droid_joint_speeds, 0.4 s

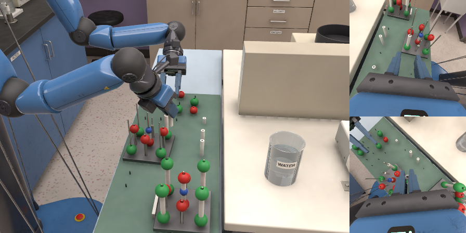R joints -2 18 99 29 -95 130, 592 -94 195, 30 49 -82, 86 -51 1, 11. L joints 8 17 80 53 -97 93, 549 101 134, 6 -79 -61, -100 -8 0, 37. Torso joints 843. Base. Camera 752 -860 714, -16 81 -57, 98 18 -2

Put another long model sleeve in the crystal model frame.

[-0.04, -0.50, 0.81, 0.01, -0.25, 0.18, 0.93, 0.17, 0.32, -0.67, -0.27, 0.38, -0.14, 0.60, 0.000, 0.000, 0.000, 0.000]
